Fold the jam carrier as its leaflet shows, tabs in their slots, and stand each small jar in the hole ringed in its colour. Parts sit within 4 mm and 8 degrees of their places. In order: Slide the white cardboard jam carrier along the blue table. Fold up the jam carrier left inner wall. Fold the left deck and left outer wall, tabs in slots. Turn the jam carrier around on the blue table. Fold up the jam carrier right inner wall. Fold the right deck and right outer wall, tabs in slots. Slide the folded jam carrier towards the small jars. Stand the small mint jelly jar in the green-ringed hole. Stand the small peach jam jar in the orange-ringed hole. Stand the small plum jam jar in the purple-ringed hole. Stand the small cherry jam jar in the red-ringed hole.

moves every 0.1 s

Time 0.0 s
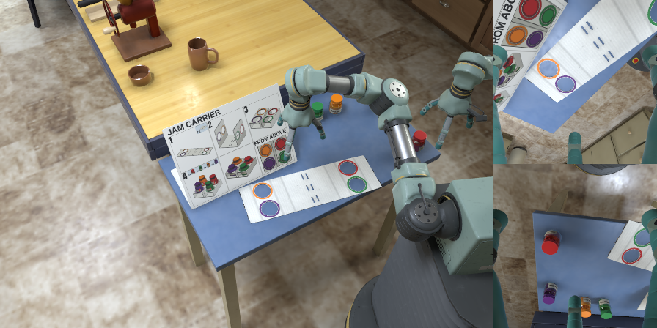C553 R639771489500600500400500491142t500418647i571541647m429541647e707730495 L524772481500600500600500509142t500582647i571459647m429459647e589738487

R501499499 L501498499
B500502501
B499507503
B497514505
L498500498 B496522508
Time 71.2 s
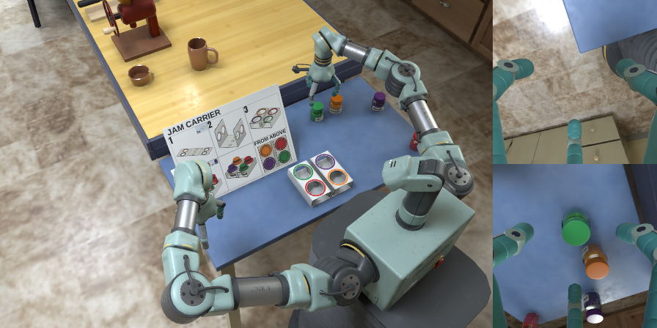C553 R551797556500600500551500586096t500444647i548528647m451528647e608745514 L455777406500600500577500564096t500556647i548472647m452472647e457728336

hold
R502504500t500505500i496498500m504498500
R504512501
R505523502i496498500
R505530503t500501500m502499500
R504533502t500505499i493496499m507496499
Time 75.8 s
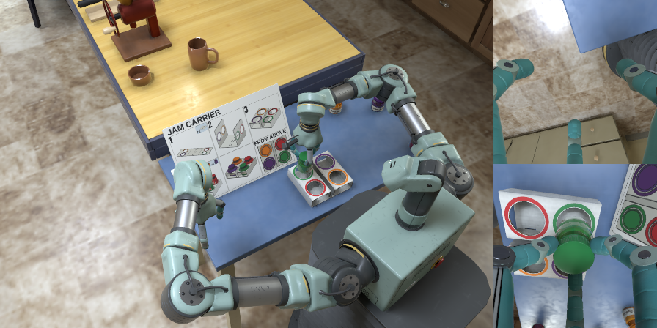C553 R534799484501600500490500600039t500472646i522513645m476514646e598746512 L455777406500600500577500564096t500556647i548472647m452472647e457727336

hold
hold
hold
R501505499
R500511498
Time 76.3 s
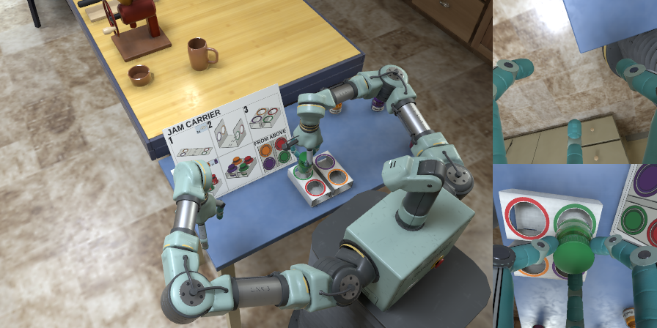C553 R534800484501600500490500600039t500472646i522513645m476514646e598747512 L455777406500600500577500564096t500556647i548472647m452472647e457728336

R500516498
R500519499
R501523500
R502527500
R502526499500500501500
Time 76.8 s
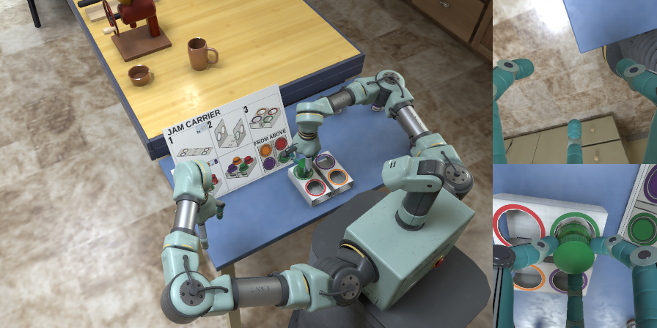C553 R533809483501600500490500600039t500472646i522513645m476514646e597752513 L455777406500600500577500564096t500556647i548472647m452472647e457728336

R502522499t500507498i492495497m509494497e499520501
R502513499t500502499i497498499m503498499
R501505499t500499500i501500500m499500500
R501499499t500498500i502501500m498501500
R501496499t500500499i500501500m500500499
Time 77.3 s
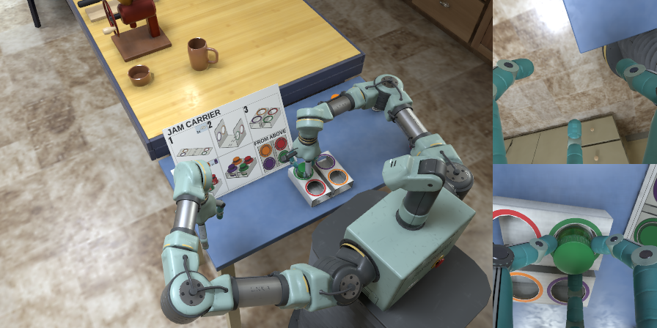C553 R533814483500600500490500600043t500470646i524514646m474515646e597757513 L455777406500600500577500564096t500556647i548472647m452472647e457727336

R501486499t500499500i501501500m499501500
R502472500t500494500i506504500m495503500
R504454504500501500500t500485501i514508501m485508501
R507444512500503500500t500496501i505503501m495503501
R515452529500508500500t500492500i509505500m492504500
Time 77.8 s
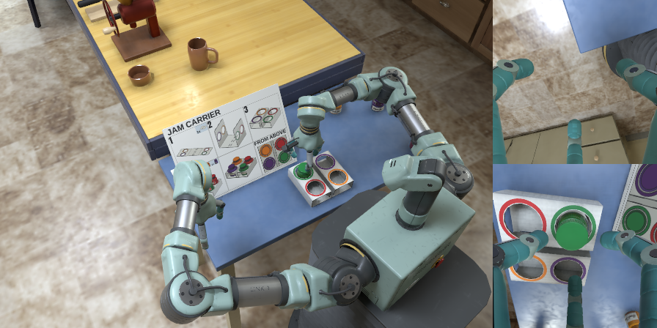C553 R534800485500600500492500600062t500461647i533520647m465520647e598749513 L455777406500600500577500564096t500556647i548472647m452472647e457727336

R523468547500512500500t500487500i512507500m489506500
R531484561500516500500t500483500i515508500m486508500e541493506
R535492567500517500500i512506500e543499506
R537496568500518500500
R536496568500518500500
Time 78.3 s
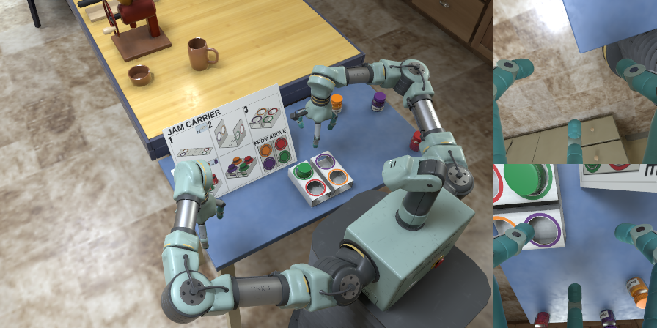C553 R545794509500600500513500599095t500445647i548527647m452528647e613744515 L455777406500600500577500564096t500556647i548472647m452472647e457728336

R535496569501518500500
R534496570501518500500
R535497571501518500500
R535497571500518500500
R535498570500518500500
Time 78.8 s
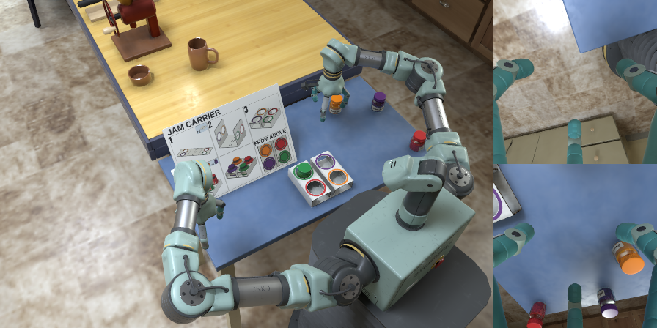C553 R557793537500600499537501593095t500444647i548528647m452528647e624743516 L455777406500600500577500564096t500556647i548472647m452472647e457728336

R535499570501518500500
R535500569501518500500
R534502566501517500500
R527509552501514500500
R519515536501509500500
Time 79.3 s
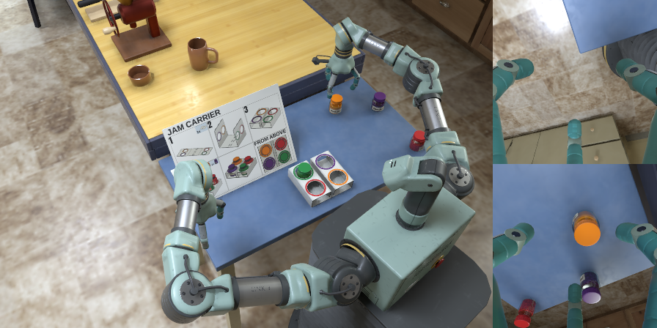C553 R569795563500600499557501582095t500444647i548528647m452528647e621743515 L455777406500600500577500564096t500556647i548472647m452472647e457728336

R511515518501505499500
hold
R502503501
hold
hold
hold
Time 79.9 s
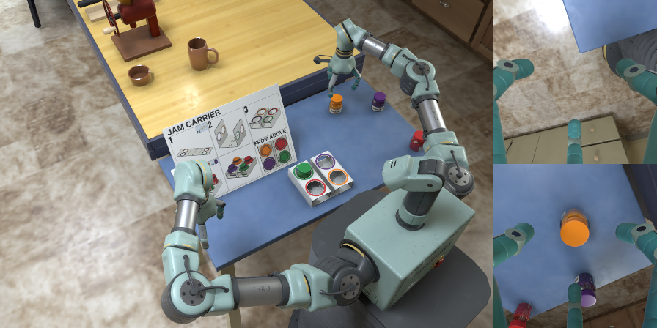C553 R571798567501600500560500580095t500444647i548528647m452528647e619745516 L455777406500600500577500564096t500556647i548472647m452472647e457728336

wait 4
R501506499t500505500i496498500m504498500
R502515499
R504525499m504498500
R505529498t500503500i495497500m504497500
R504529499i497498500m502498500
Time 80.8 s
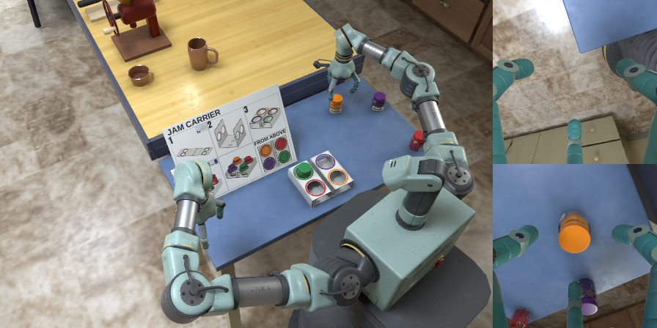C553 R571805567501600500559500580086t500449647i544525647m456526647e621749516 L455777406500600500577500564096t500556647i548472647m452472647e457728336

R502526499t500510500i491495500m509495500
R501520499t500503500i496498500m504498500e498518501
R501515498t500507499i491495499m509495499
R501509498t500505500i496497500m504498500
Rt500512500i490494500m510494500
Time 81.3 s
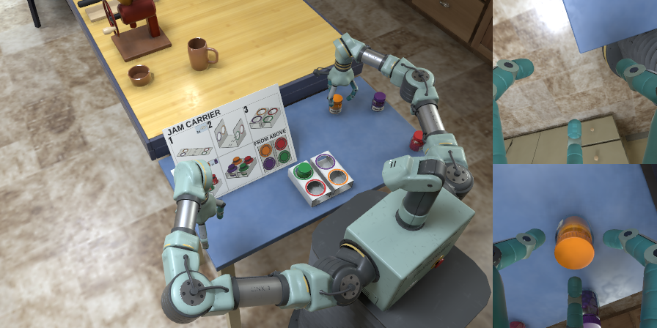C553 R571813567501600500559500580067t500458646i535520646m464521646e622755517 L455777406500600500577500564096t500556647i548472647m452472647e457728336

R501502499t500512500i490494500m510494500
Rt500512500i490494500m510494500
Rt500512500i490494500m510494500
R501498499t500503499i497498499m504498499
R501490499t500505498i493496497m507496497
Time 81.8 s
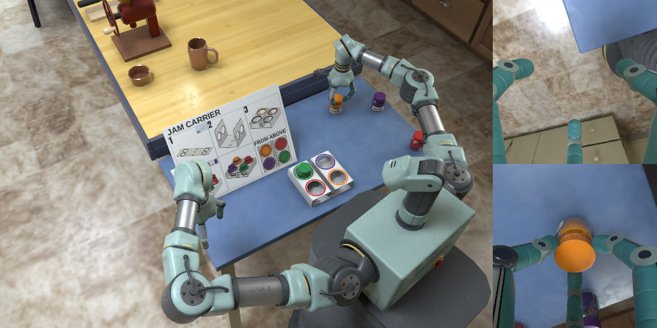C553 R571814567500600500559500580041t500472647i525514647m476514647e622755517 L455777406500600500577500564096t500556647i548472647m452472647e457728336

R501478499t500509495i488493494m511494494
R501459500t500510496
R501446499i488493495m510494496
R501445499
R501453498
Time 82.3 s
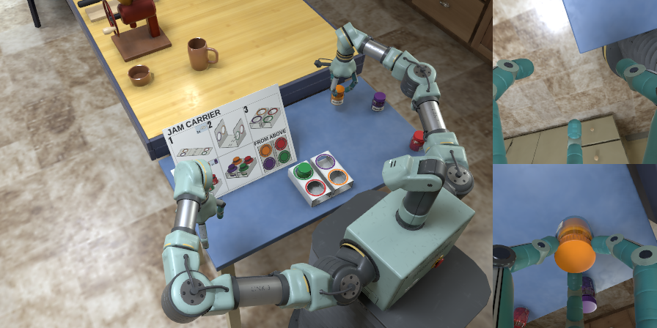C553 R572800567500600500559500580039t500472646i524514646m476513645e621747516 L455777406500600500577500564096t500556647i548472647m452472647e457728336

R501470499
R501484499
hold
hold
hold
